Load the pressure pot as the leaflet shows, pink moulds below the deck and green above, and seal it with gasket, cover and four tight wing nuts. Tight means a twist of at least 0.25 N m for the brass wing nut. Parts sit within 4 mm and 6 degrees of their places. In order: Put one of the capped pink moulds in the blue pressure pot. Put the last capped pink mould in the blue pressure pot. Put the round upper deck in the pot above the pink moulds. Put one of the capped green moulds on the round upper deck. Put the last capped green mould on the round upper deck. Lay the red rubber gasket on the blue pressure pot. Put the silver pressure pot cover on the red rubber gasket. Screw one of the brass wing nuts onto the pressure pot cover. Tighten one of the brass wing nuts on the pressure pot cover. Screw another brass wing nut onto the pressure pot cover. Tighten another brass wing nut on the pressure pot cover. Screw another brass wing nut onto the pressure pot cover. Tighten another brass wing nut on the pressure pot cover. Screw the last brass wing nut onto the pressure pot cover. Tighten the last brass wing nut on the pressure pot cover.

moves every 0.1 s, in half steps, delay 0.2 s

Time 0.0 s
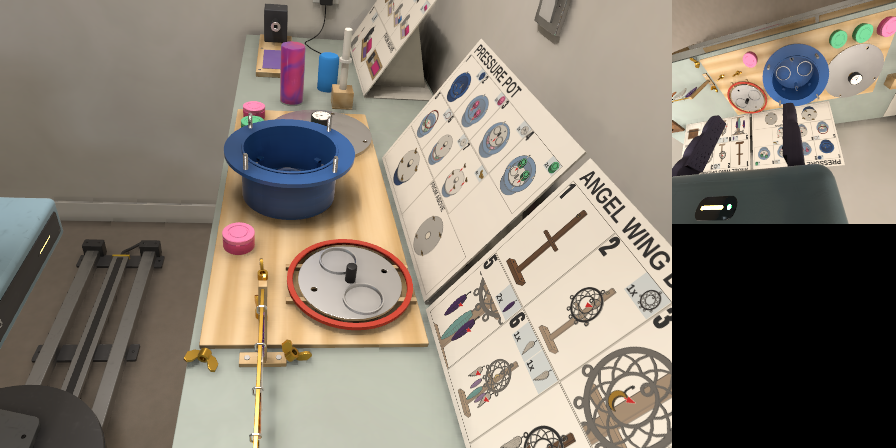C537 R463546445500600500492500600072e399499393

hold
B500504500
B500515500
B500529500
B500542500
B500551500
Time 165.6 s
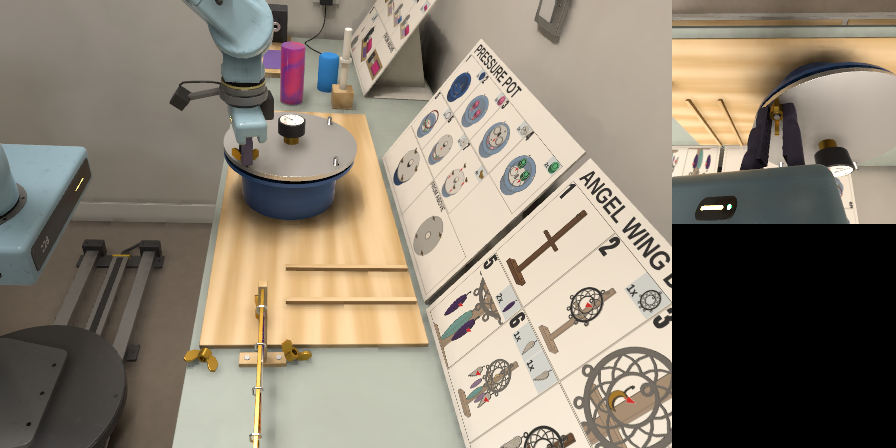C537 R474609433500600501474499597014e413507414

R500498498500522500500
hold
R498498498500504500500
hold
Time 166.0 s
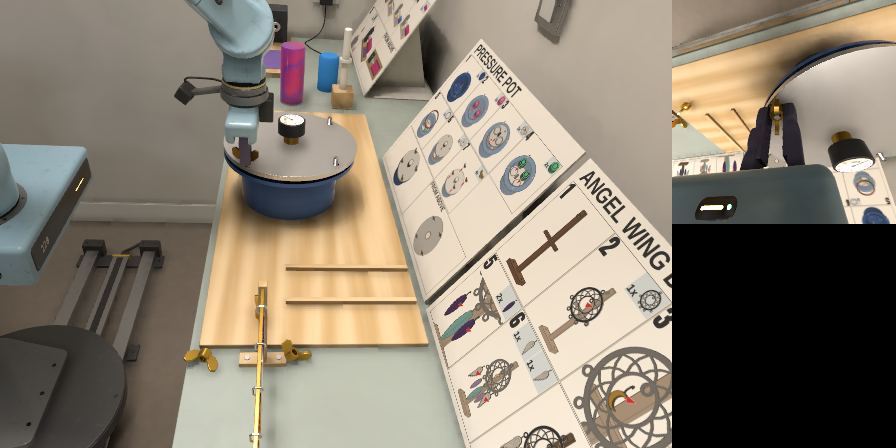C537 R474609433500600501493499600014e413507416

hold
R500498498500516500500
R500498498500530500500
R500498500500536500500
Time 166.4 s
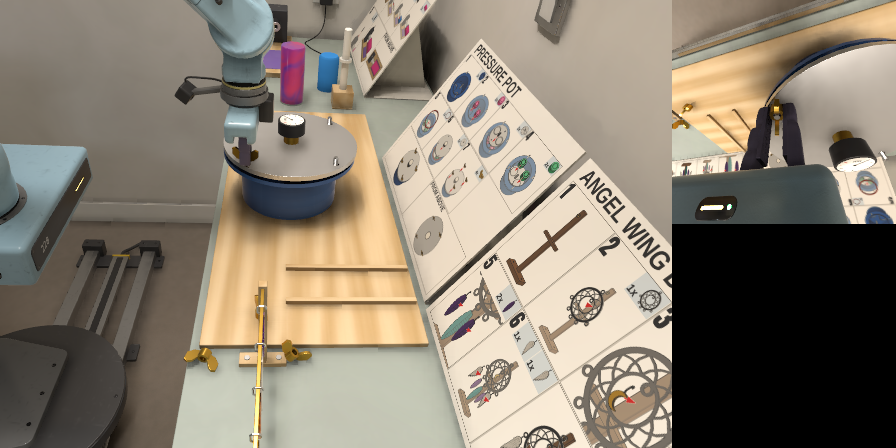C537 R475609433500600501495499600014e413507416

R500498500500536500500
R500498500500536502500e502500504
R500498500500536502500
R500498498500538500500
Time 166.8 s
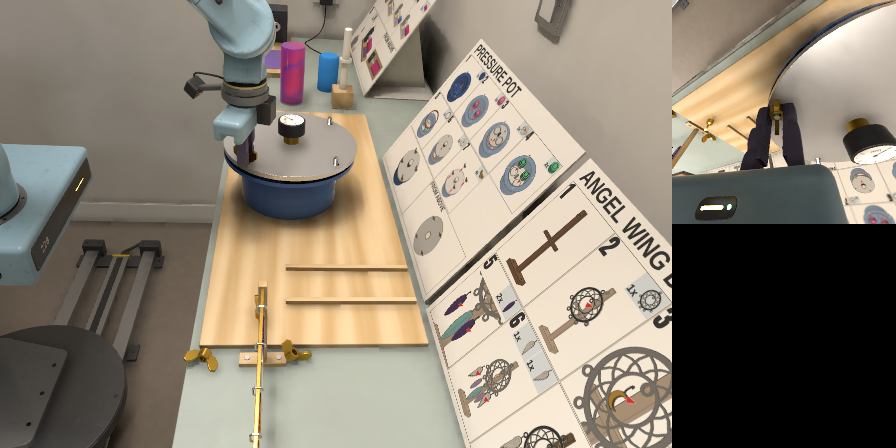C537 R475609433501600501523499597014e413506418

R500498498500538500500
R500498498500538500500
R500498500500534500500
R500498500500520500500
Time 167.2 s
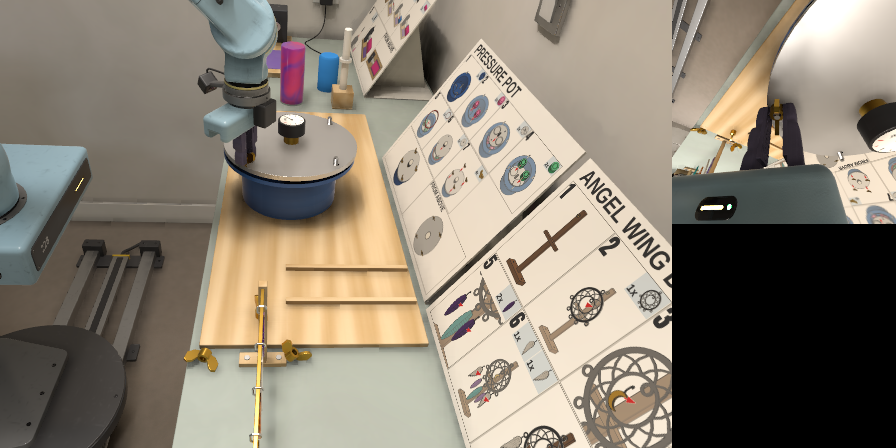C537 R475609433501600501550499587014e413506419

hold
hold
R500498500500516500500
R500498500500532500500
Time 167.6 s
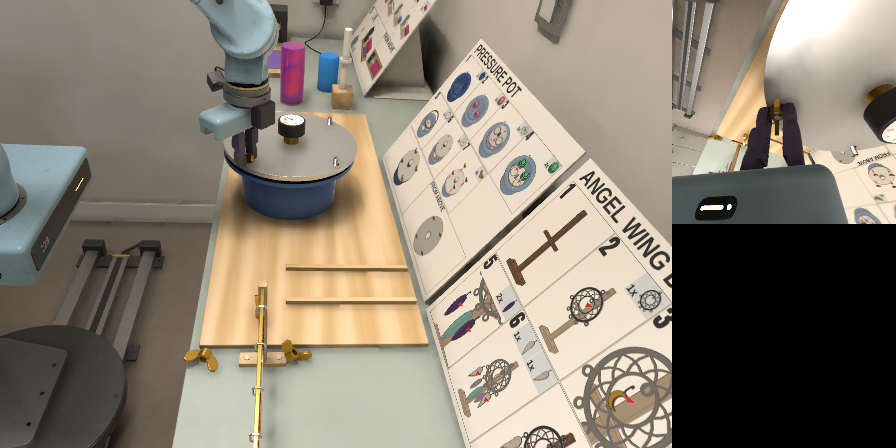C537 R476609433501600500560499580014e413506421

R500498500500536500500
R500498500500536502500
R500498500500538502500
R500498500500538500500
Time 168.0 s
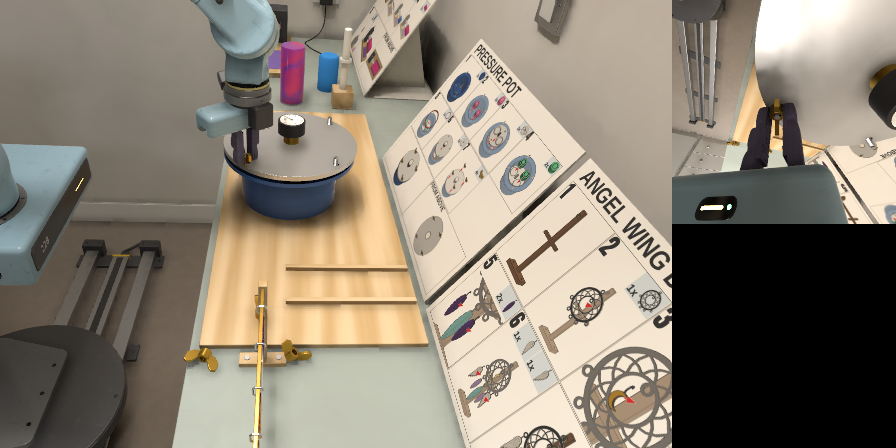C537 R476609432501600500574499567014e413506422

R500498500500536500500
R500498500500536500500
R500498500500536500500
R500498500500534500500
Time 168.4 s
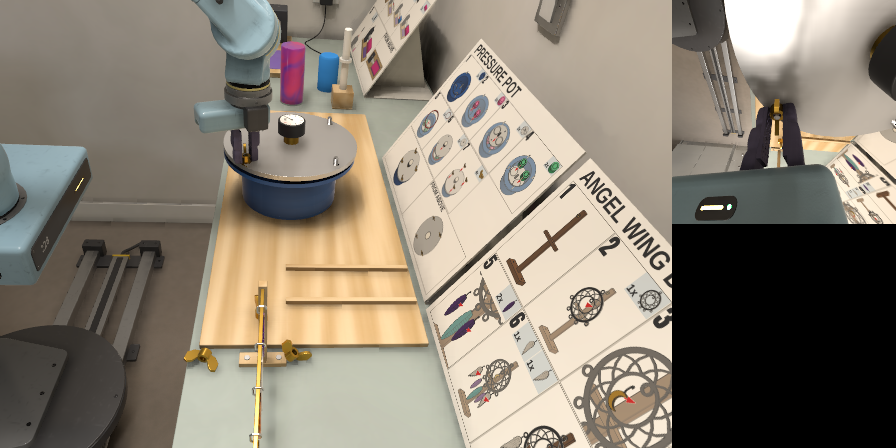C537 R476609432501600500591500541014e413506424

R500498500500522500500
hold
hold
R500498500500516500500
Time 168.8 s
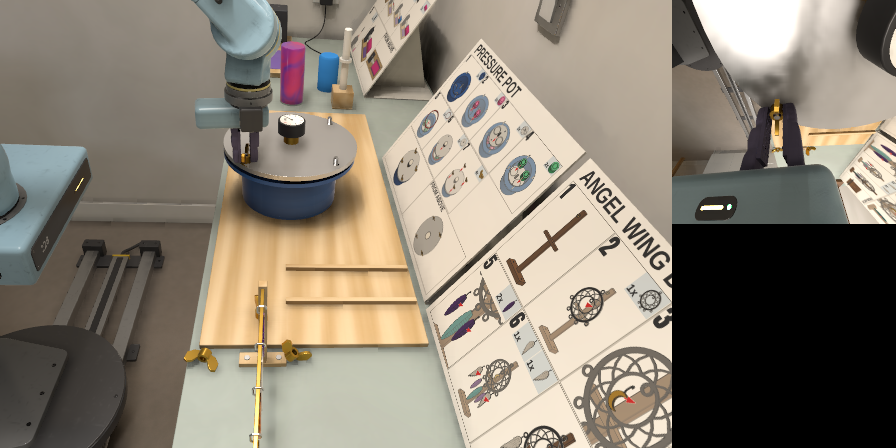C537 R476609432501600500598500522014e413506426

R500498500500530500500
R500498498500536500500e500500500
R500498498502538500500
R500498498502538500500
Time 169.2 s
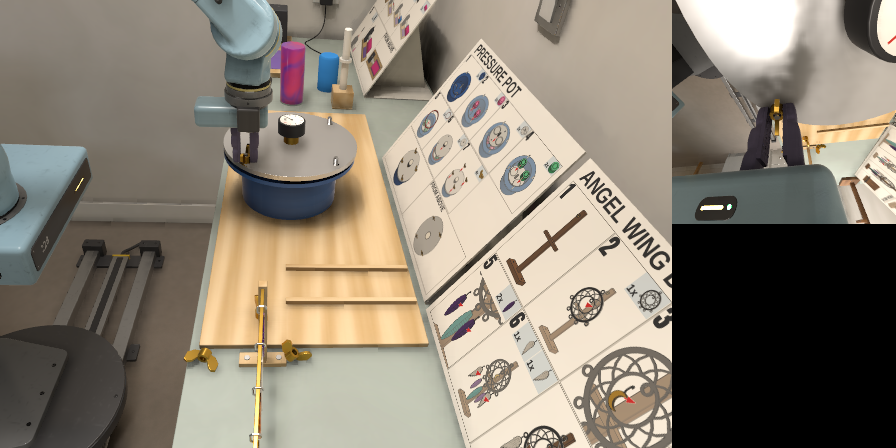C537 R476609431500600499600500508014e413506427

R502498498500536500500
R500498498500536500500
R500498498500536500500
R500498498500538500500
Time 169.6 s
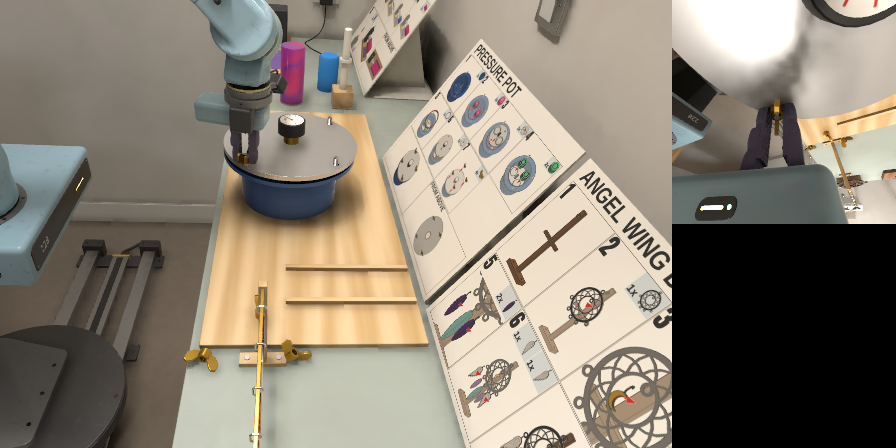C537 R476609431500600500598500480014e413506428

R500498500500536500500
R500498500500520500500
hold
hold
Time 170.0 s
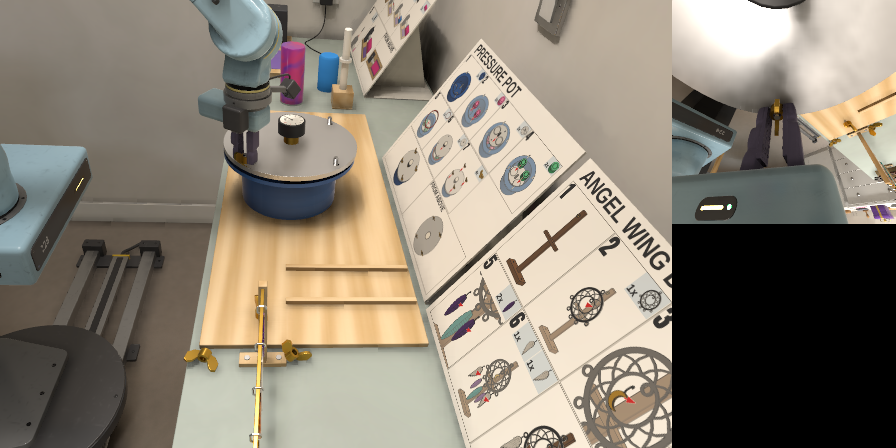C537 R476609430500600500589500455014e413506430

R500498500500516500500
R500498500500532500500
R500498500500538500500
R500498500500538500500
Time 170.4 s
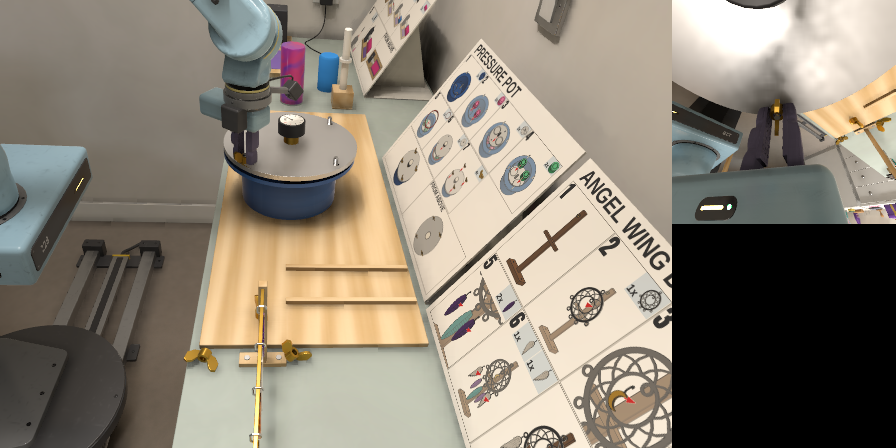C537 R476609430500600500585500448014e413506430

R498498500500536500500
R498498500500536500500
R498498500500538500500
R498498500500538500500
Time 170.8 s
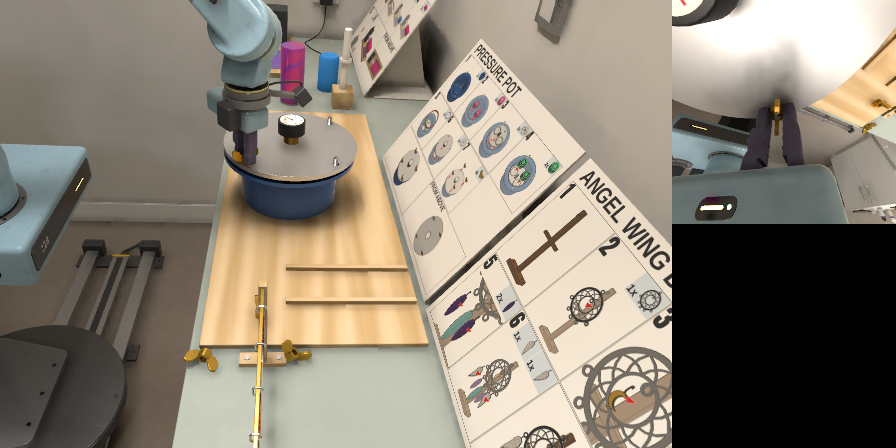C537 R475609430500600500568500426014e412506433

R498498498500536498500
R498498498500534498500
R498498498500522500500
hold
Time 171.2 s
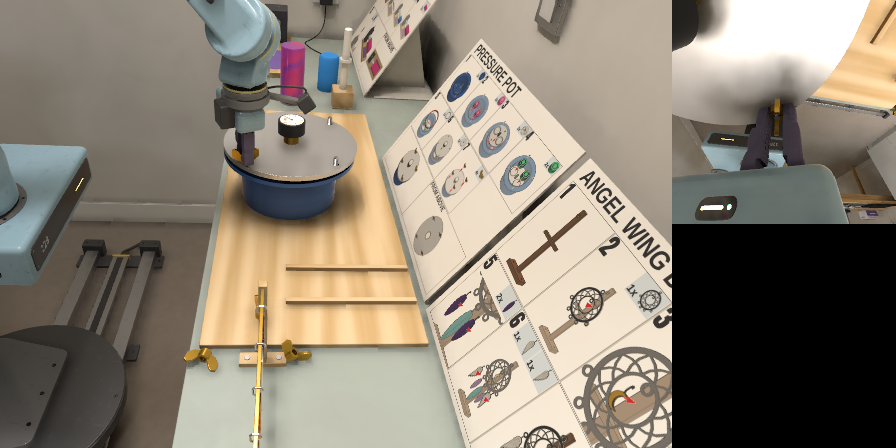C537 R475609430500600500545500411014e412506435

R500498500
hold
R500498500500502500500
R500498498500516500500
R500498498500530500500
R498498500500536500500
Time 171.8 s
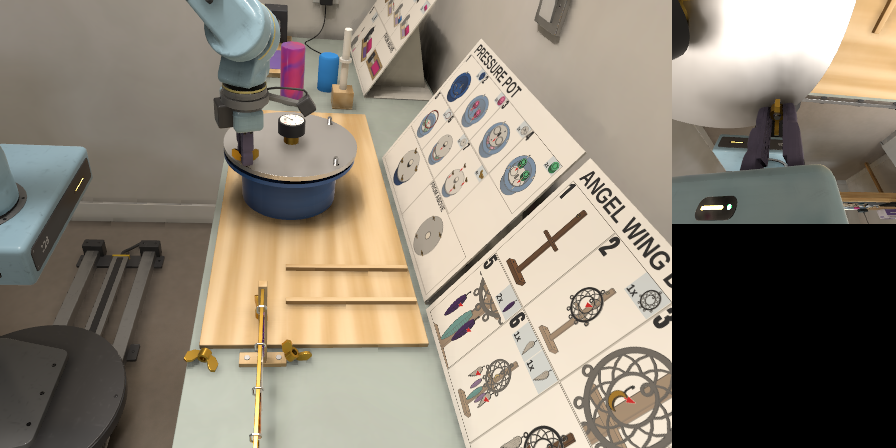C537 R475609430500600500538500408014e412506436

R498498500500538500500
R498498500500538500500
R498498500500538500500e498500504
R500498500500538500500
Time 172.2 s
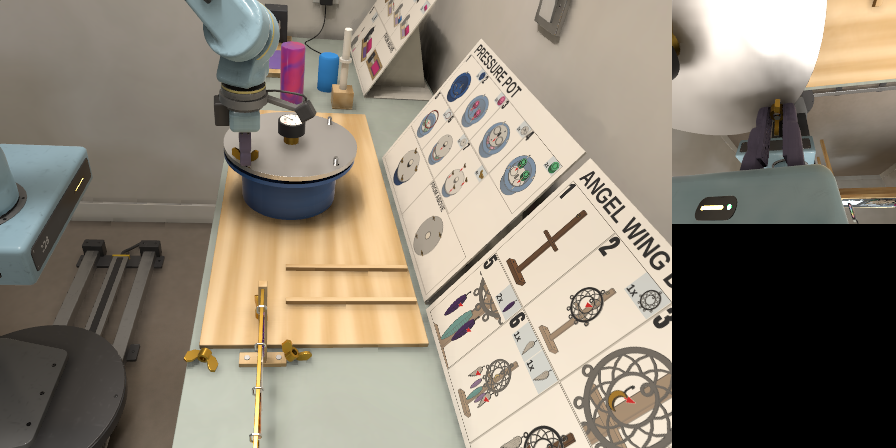C537 R475609430500600500515500401014e412506438

R500496500500538500500
R500496500500538500500e499502526
R498496500500536500500e498504532
R500496500500522500500
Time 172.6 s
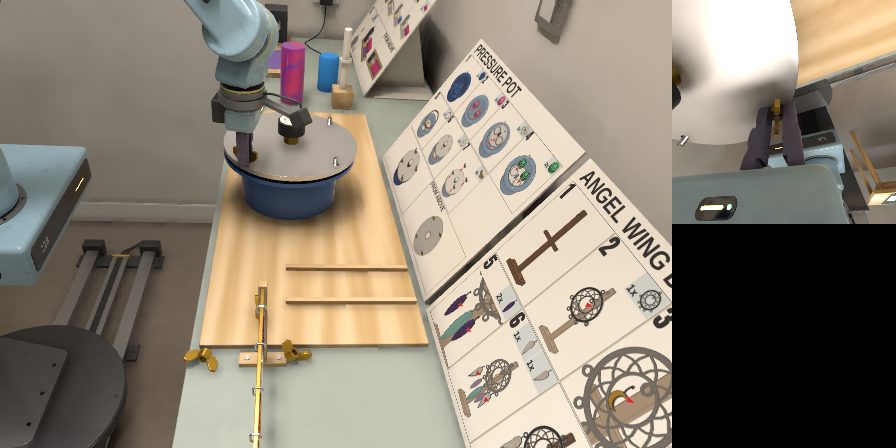C537 R474609430500600500491500400014e411506439

R500498500500508500500
hold
hold
R500498500500510498500e498502514
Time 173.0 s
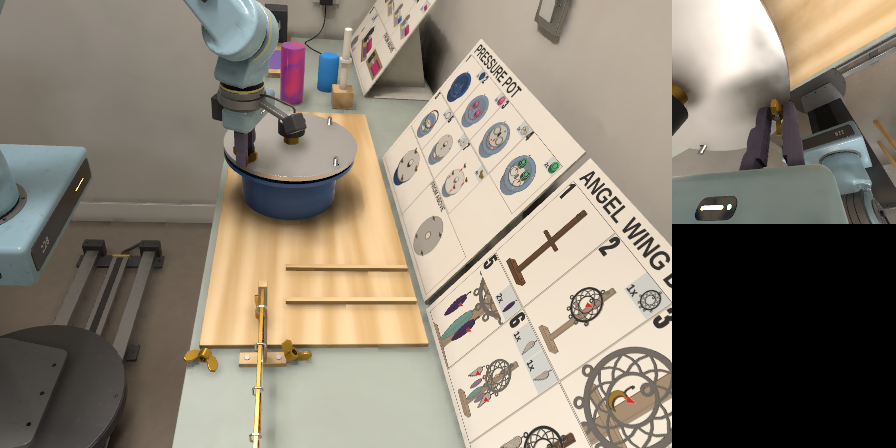C537 R474609430499600500471500404014e412507443

R498498500500520498500e499504526
R498498500500524500500e501506530
R498498500500524500500e501508530
R498498500500524500500
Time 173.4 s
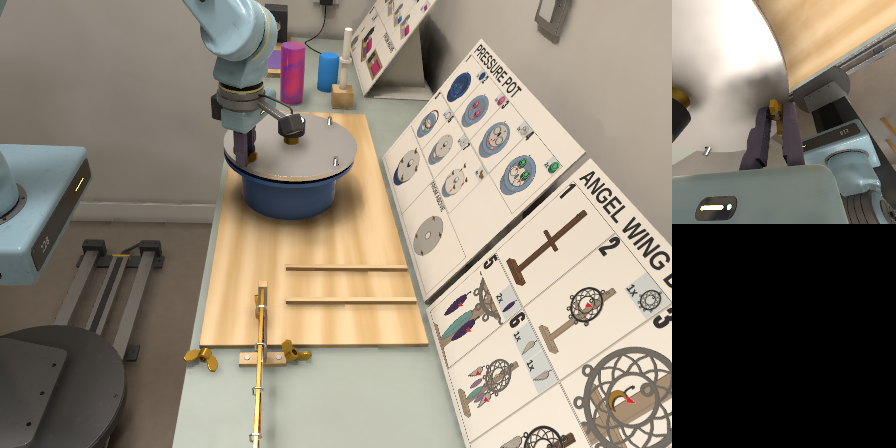C537 R474609430500600500464500407014e411507446

R498498500500524500500e503510530
R500498500500522500500e503514541
R500498500498522500500e505518545
R498498500500524500500e505518545
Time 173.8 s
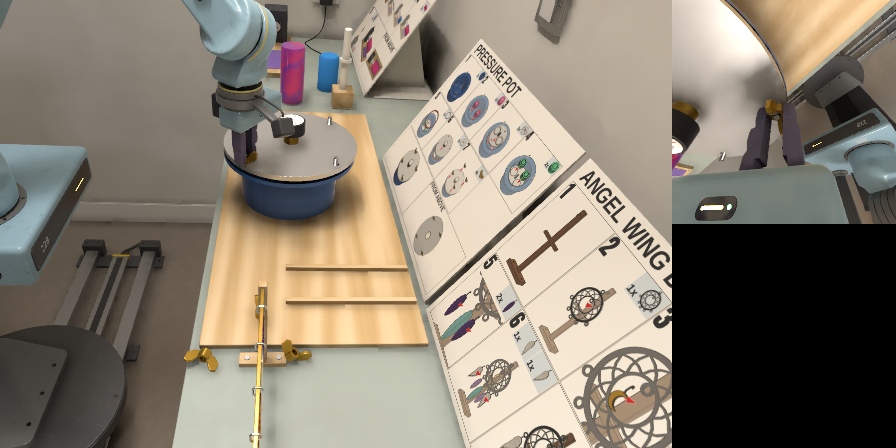C537 R474609430500600500450500413014e412509452

R498498500500524500500e505520545
R498498500500522500500e505524543
R500498500498520500500e506524539
R500498500498514500500
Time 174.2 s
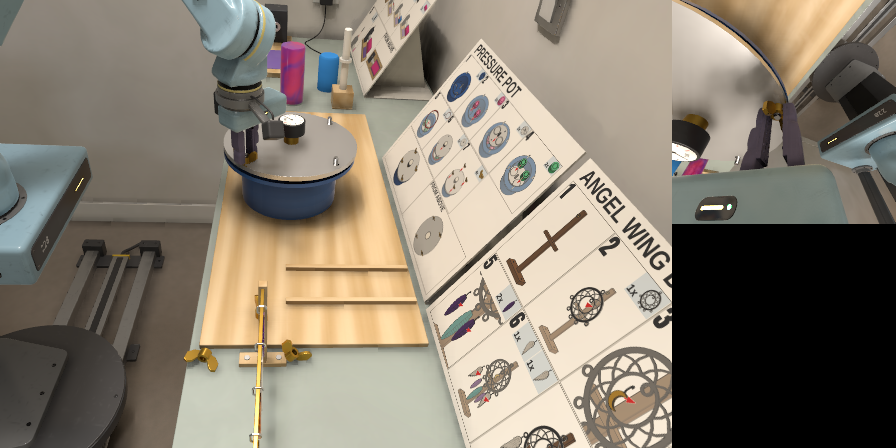C537 R473609430500600501435500424014e413513462

R500498498500506500500
hold
hold
R500498500500508500500e504514521
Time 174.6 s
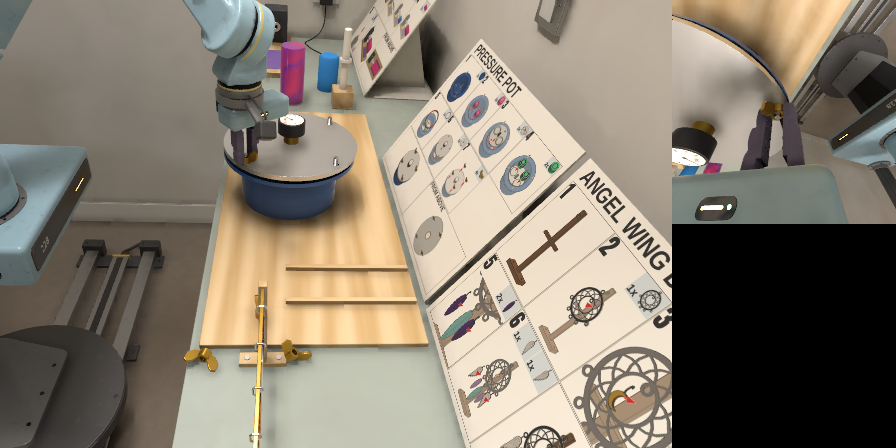C537 R473608430500600500427500432014e413516467

R500498500500518500500e508526539
R500498500500522500500e509530541
R500500502500520500500e508530537
R500498502500514500500
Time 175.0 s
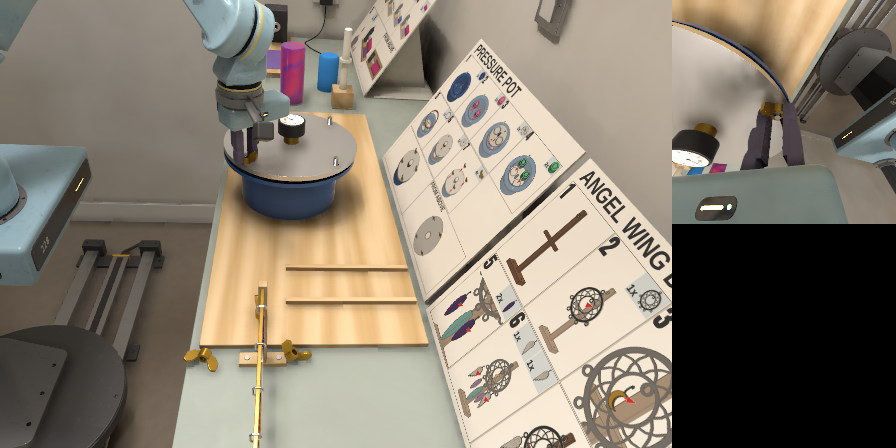C537 R473608430500600500424500435014e414519471

hold
R500500500
hold
R500500500500502500500
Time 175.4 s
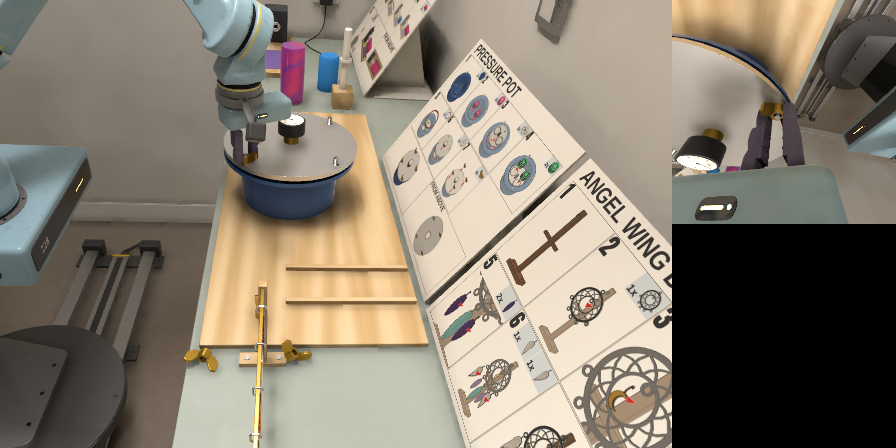C537 R473608430500600500417500444014e415523476

R500500500500506500500e502512514
R500500500500512500500e505520523
hold
R500500500
hold
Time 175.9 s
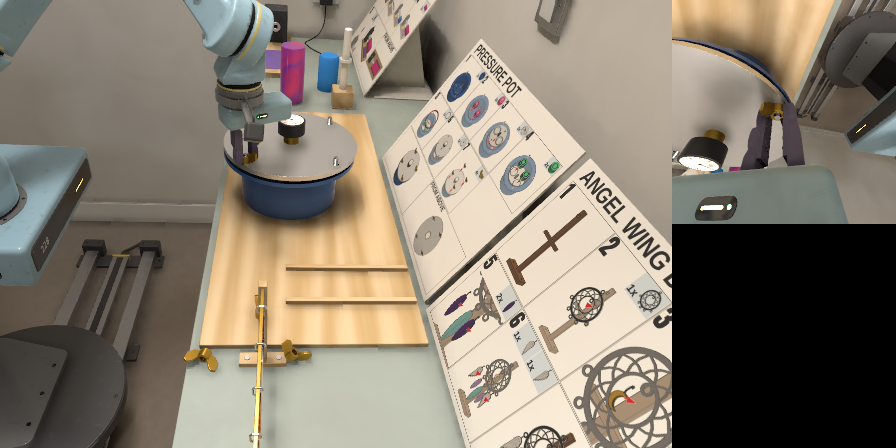C537 R473608430500600500415500447014e415525478

hold
R500500500500508500500e504514515
R498500500500512500500e505522523
hold
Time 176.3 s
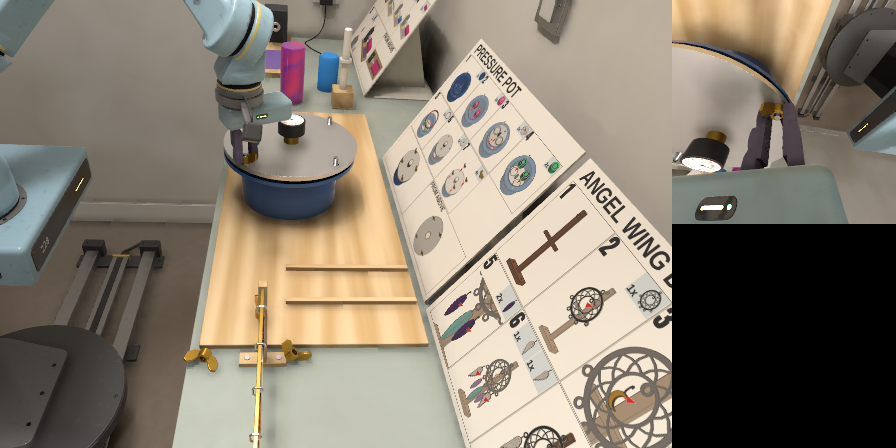C537 R473608430500600500415500448014e416525478

R500500500
R500500500500504500500
hold
hold
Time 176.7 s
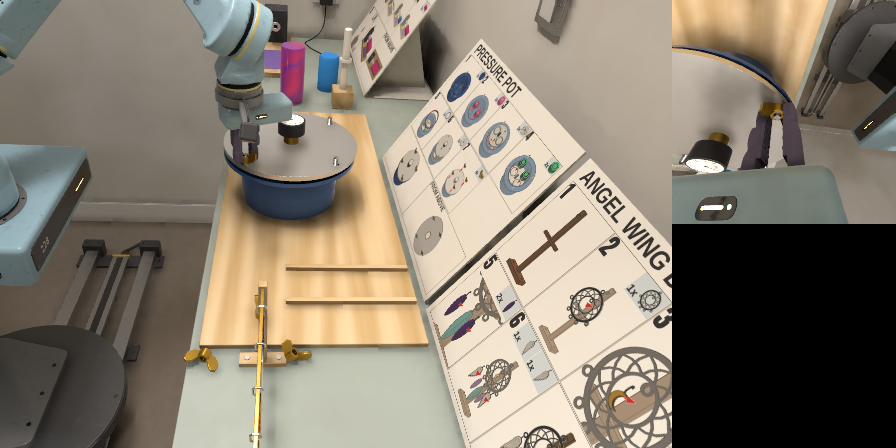C537 R473608430500600500412500452014e416528481

R498500500500508500500e504516517
R498500500500516500500e509530527
hold
hold
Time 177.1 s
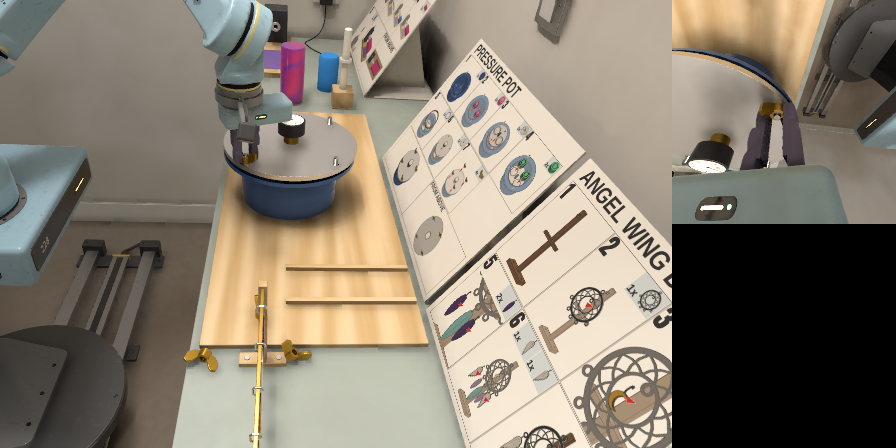C537 R473608431500600500410500456014e417529483

hold
R500500500500506500500e503512510
R500500500500510500500e504520515
Re503514510
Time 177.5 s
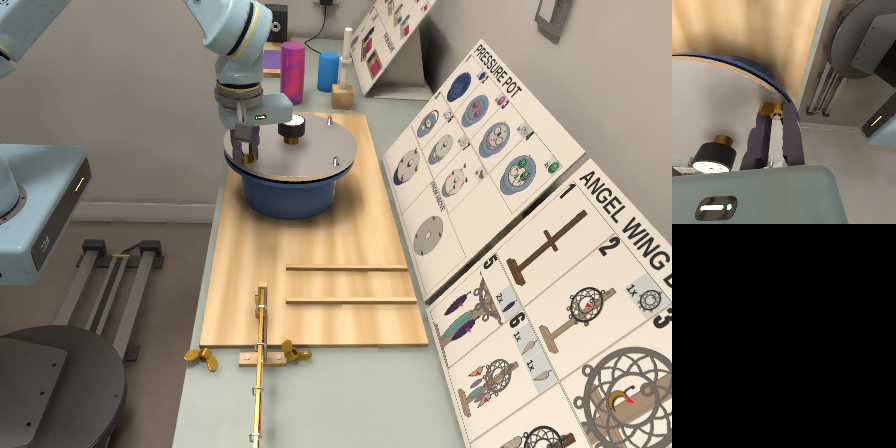C537 R473608431500600501409500459014e417532485

hold
hold
R500500500500502500518
hold
hold
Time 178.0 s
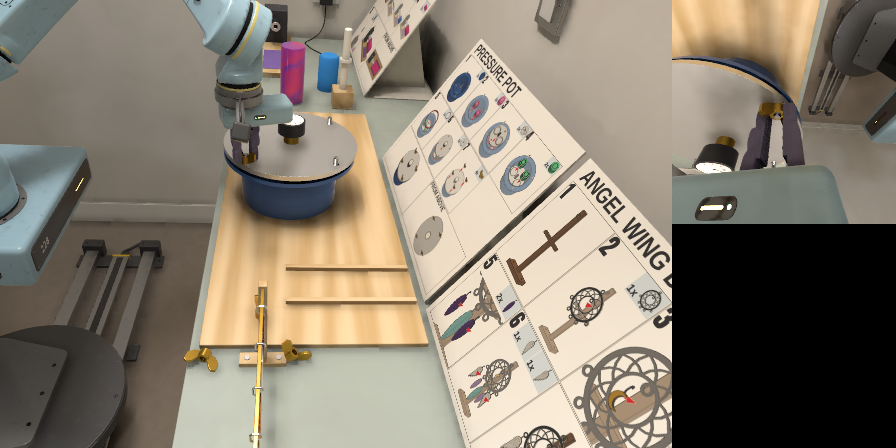C537 R473608431500600501408500462014e418534486

hold
hold
hold
hold
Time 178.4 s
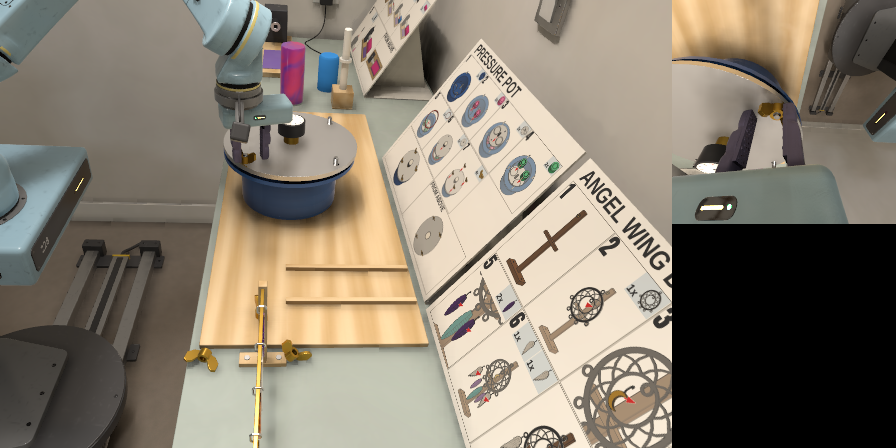C537 R473608431500600500407500463032e418534486

hold
R500498500
R498494498e501508510
R496482498e500514514
R496474498e498514514
R498474498e499510510
R500480500500494500500e498502504
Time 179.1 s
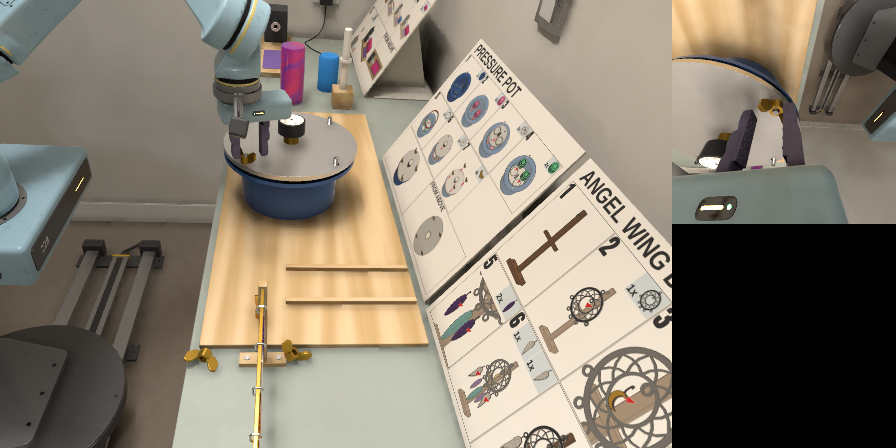C537 R472606430500600500407500463032e418536488

R500488500500458500500
R500496500500420500500
R500500500500402500500
R500500500500400500500
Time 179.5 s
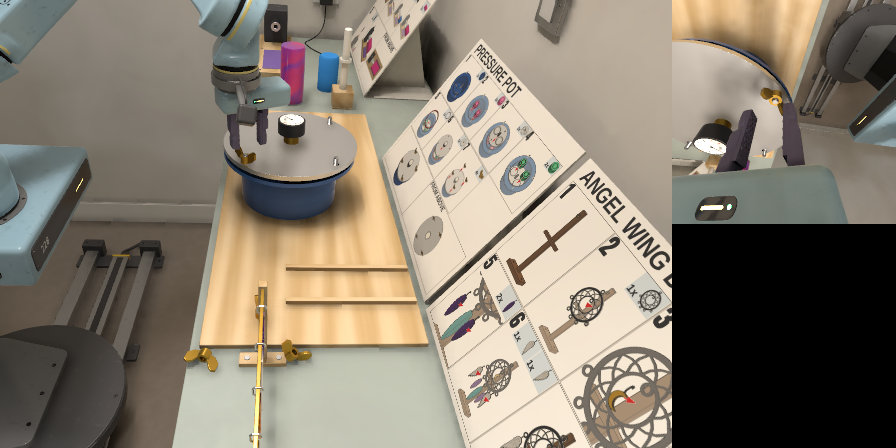C537 R472602430500600500417500444032e417535488

R500498500500402500500
R500498500500400500500
R500500500500404500500e481446439
R500500500500404500500
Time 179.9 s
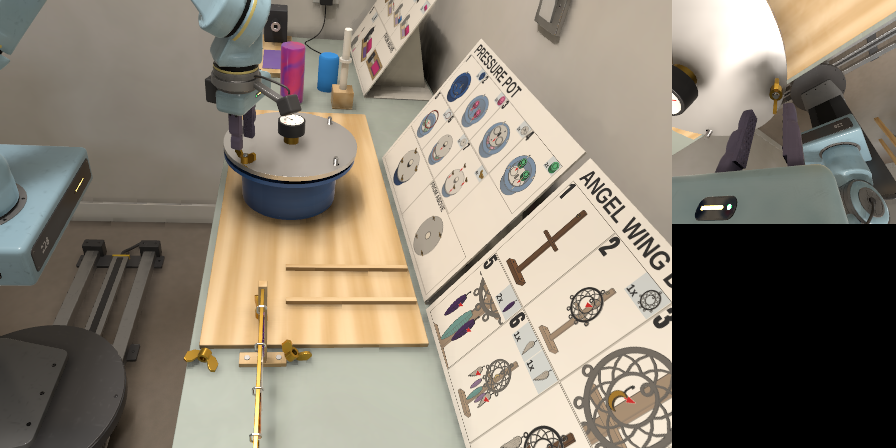C537 R472602430500600500478500402032e413523478

R500500500500402500500
R500500502500402500500
R500500500500402500500
R500498500500400500500
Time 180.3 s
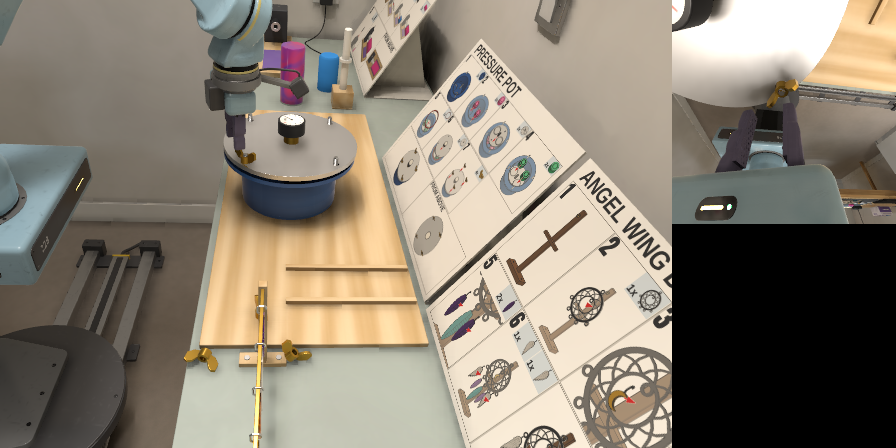C537 R472602430500600499542499409032e409513466

R502500500500400500500
R500500500500400500500
R500500500500402500500
R500500500500402500500
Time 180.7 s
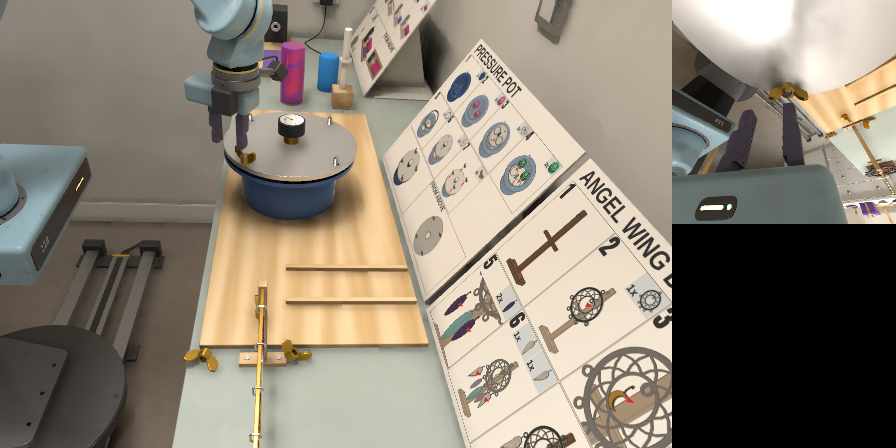C537 R472602430501600500596499472032e407508455

R500500500500400502500
R500500500500406502500
R504500502500438500500
R507502505500478500500
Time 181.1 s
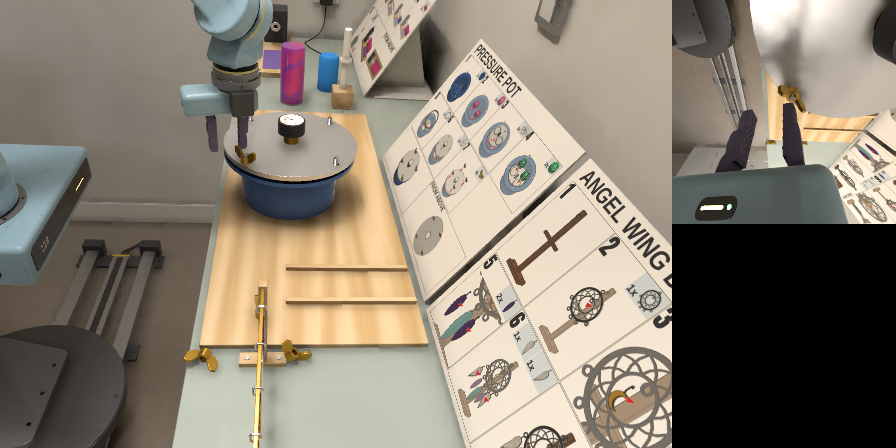C537 R472602430500600500593500536032e407505447

R513504510
R517504510
R517508510
R513514508
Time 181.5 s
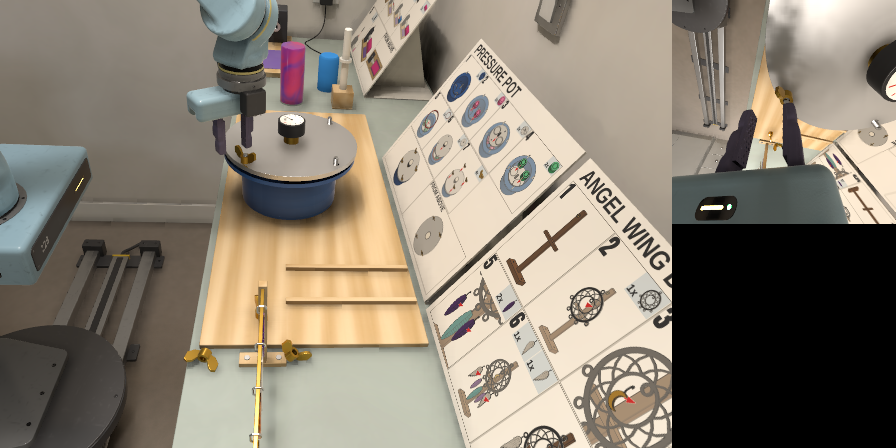C537 R474603431500600500580500560032e408505445

R508522503
R500526502
R496522500
R496512498
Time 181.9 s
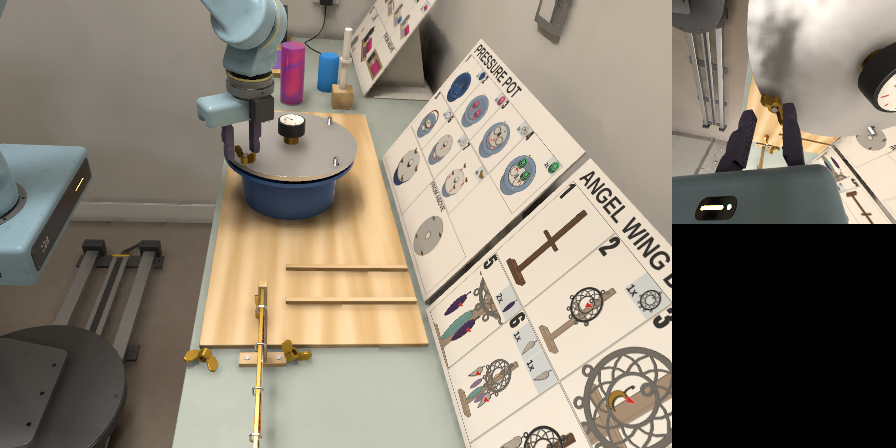C537 R476606433500600500580500560032e411507447

hold
hold
R500500500500500500468
hold
hold
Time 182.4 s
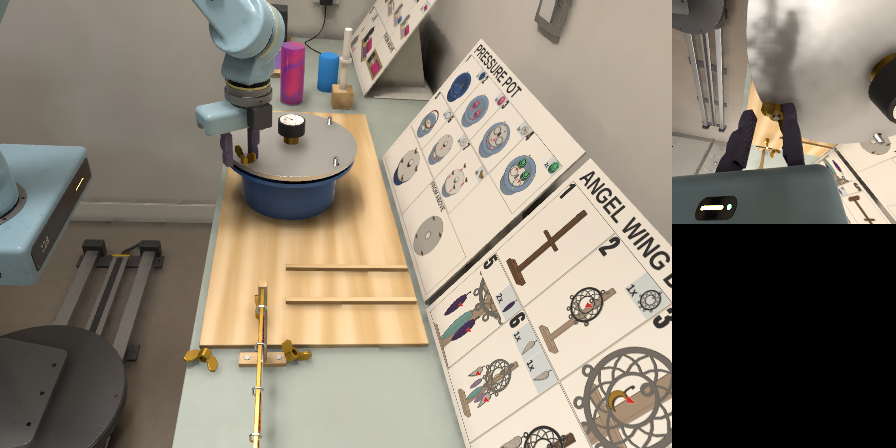C537 R476609433500600500580500560032e413508447

hold
hold
hold
hold
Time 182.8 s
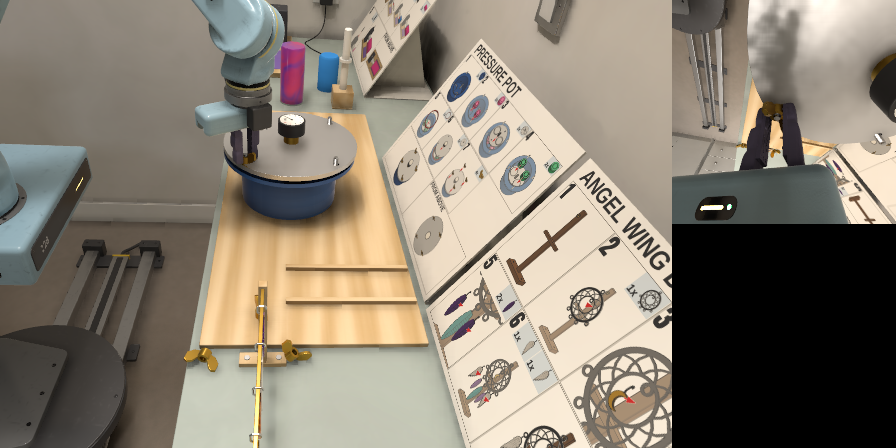C537 R476609432500600500580500560014e413508447

hold
R502500500500510500500
R502500498500520500500
R502500500500524500500
R502500500500526498500
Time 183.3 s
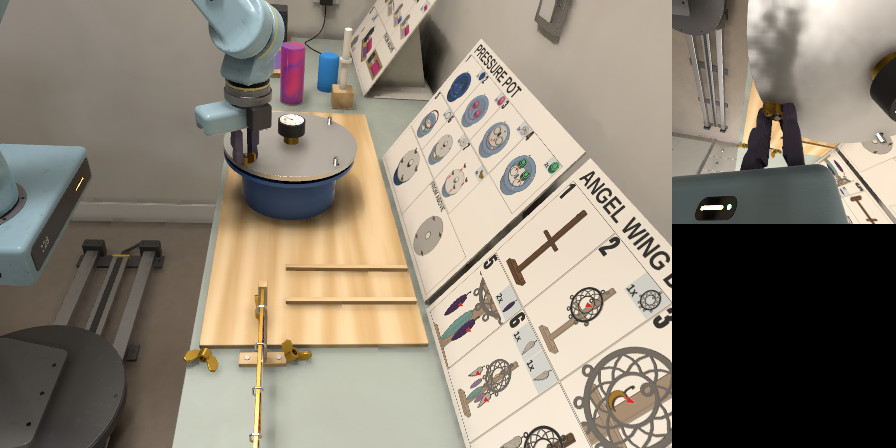C537 R476609432500600500581500559014e413508447

R500500500500526498500
R500500500500524500500
R500500500500516500500
hold
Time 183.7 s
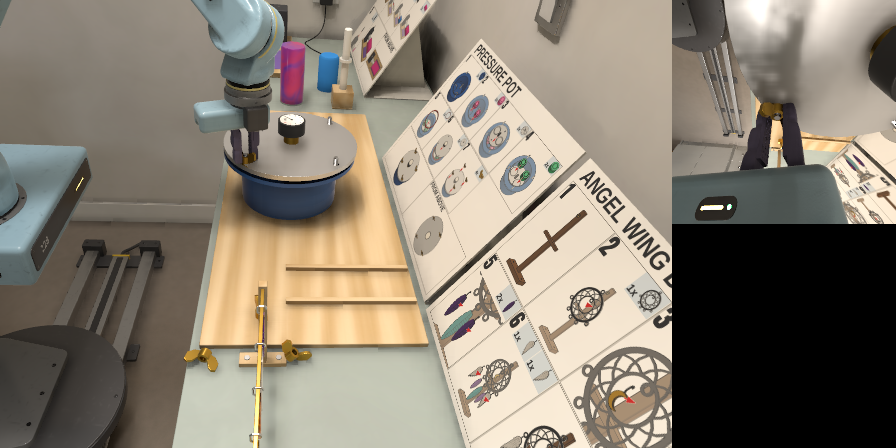C537 R476609432501600500591499542014e412509449

hold
R500500500500510500500
R500500500500516500500
R500500500500512500500
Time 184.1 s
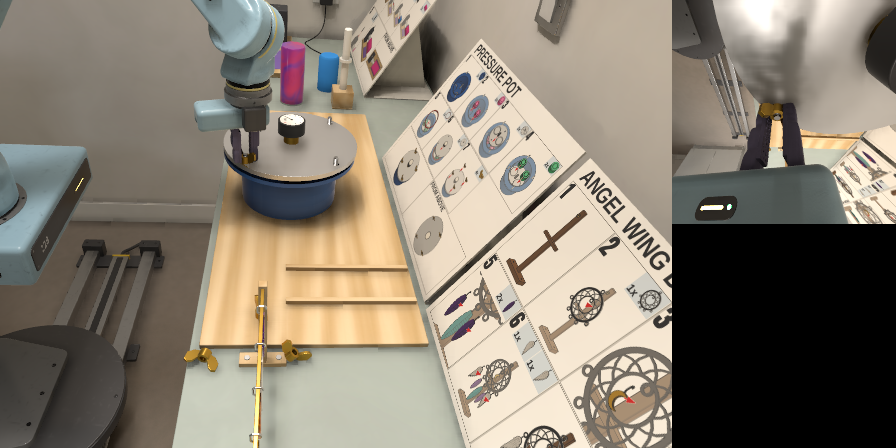C537 R476609432501600500593499536014e413509449

hold
hold
R500500500500512500500
R500500500500518500500
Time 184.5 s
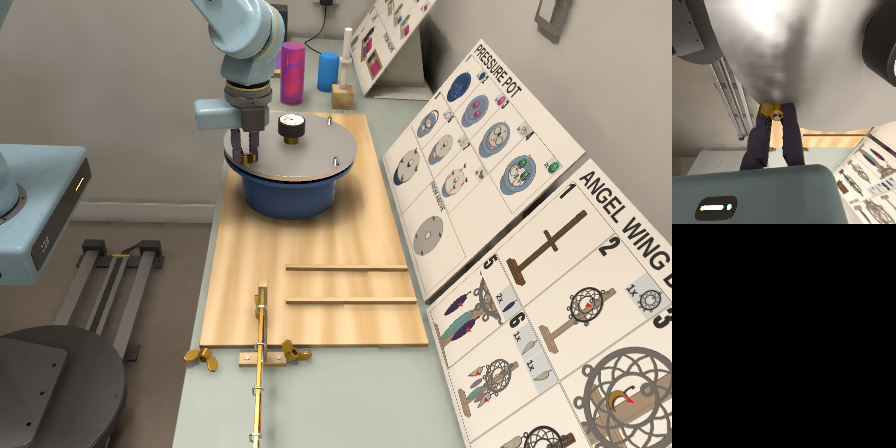C537 R476609432501600500595499531014e413509450

hold
R500500500502506500500
hold
hold
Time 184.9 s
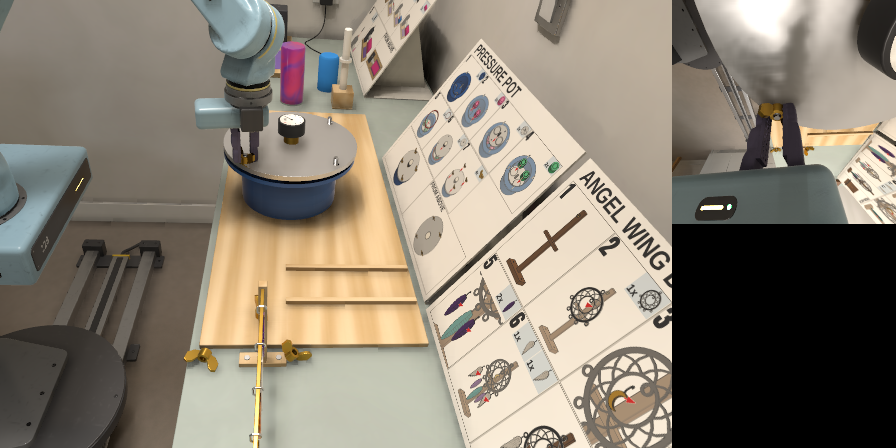C537 R476609432501600500597499524014e413509450

R500500500500510500500
R500500500500516500500
R500500500500514500500
hold
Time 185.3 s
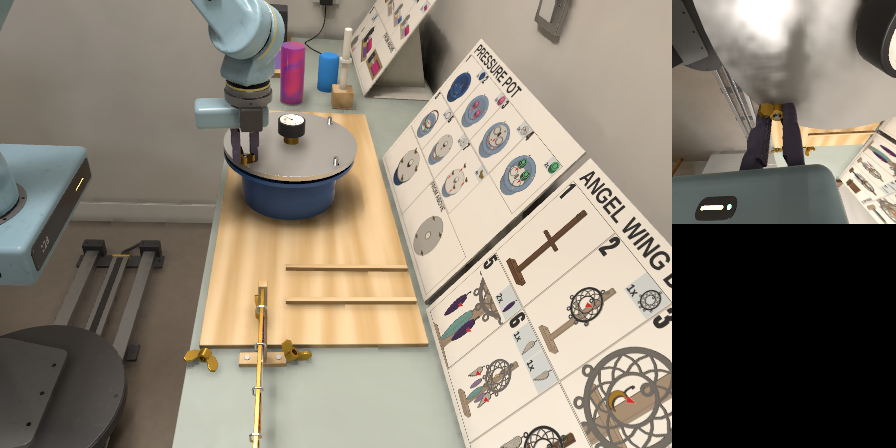C537 R476609432501600500598499522014e413509450

hold
R500500500500504500518
hold
hold
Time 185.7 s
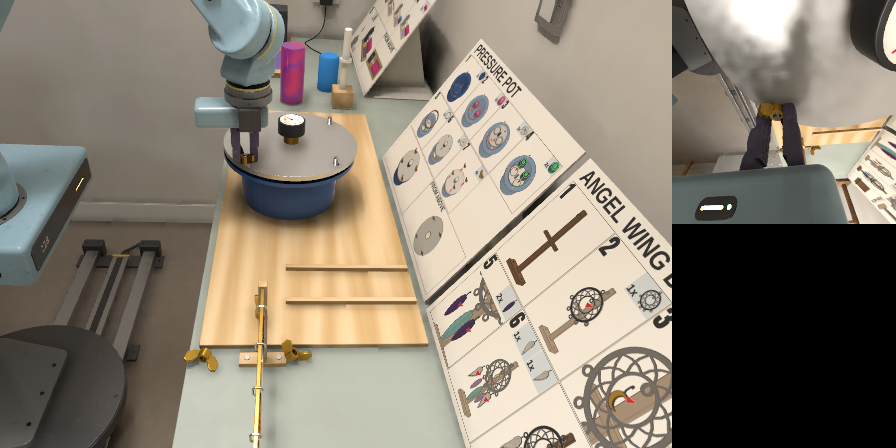C537 R476609432501600500599499517014e413509451

hold
hold
hold
R500498500500498502500
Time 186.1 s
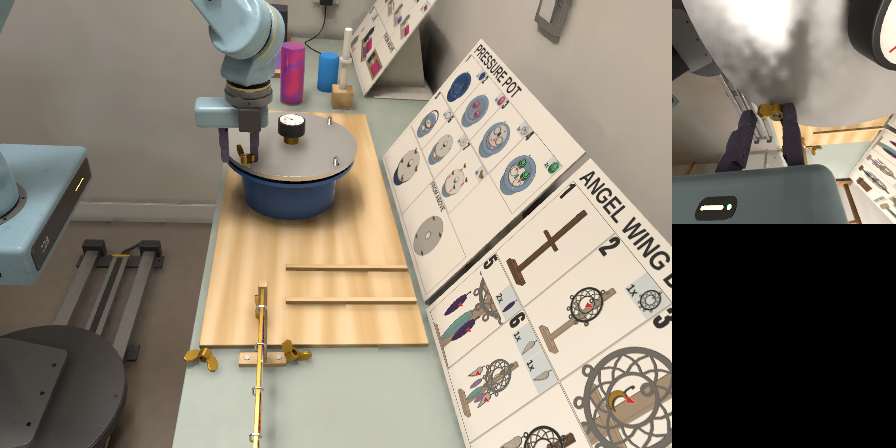C537 R476609432501600500599499516032e413509451

R502494500500496502500
R502484500500494500500
R502474498500492498500
R503468492500492500500
R508466483500492500500
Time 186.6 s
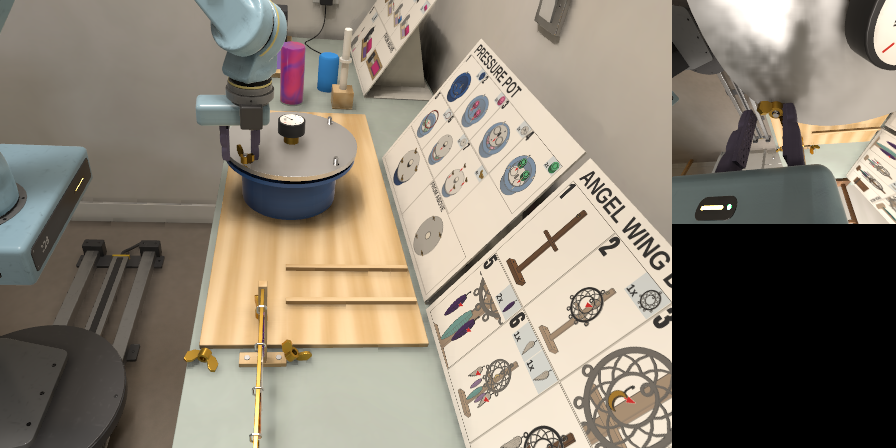C537 R476608432500600500598500517032e412509451

R512468467500492500500
R514476451500492500500
R518488432500490500500
R520500416500488500500e532514469
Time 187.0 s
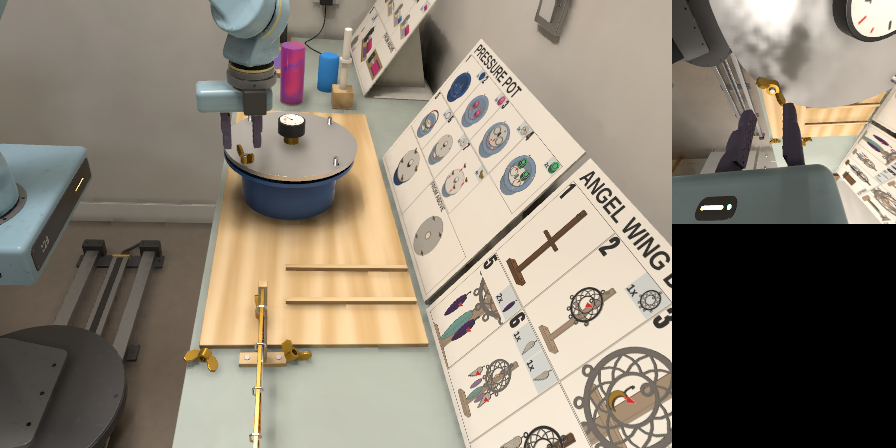C537 R478600428501600500597499524032e411507447

R521506408500488500500
R523506406500488500500
R523510404500486500500
R523514404500488500500
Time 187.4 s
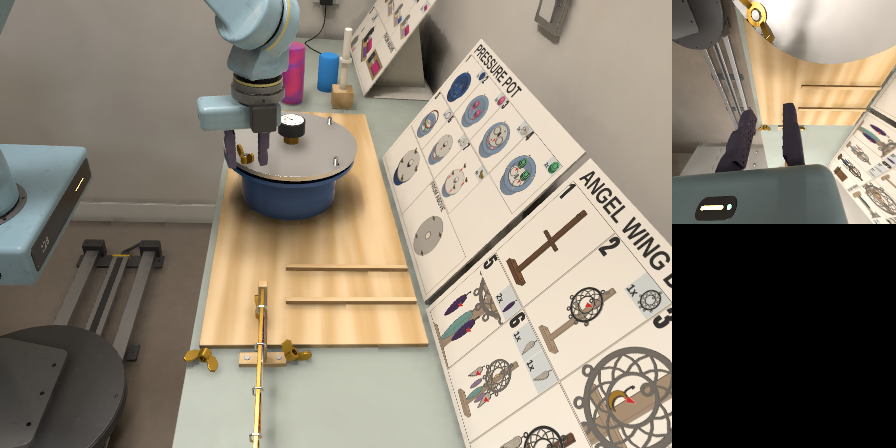C537 R482599411500600500595500532032e417510440

R520524412500490500500
R515534423500492500500
R511546439500494498500
R508554451
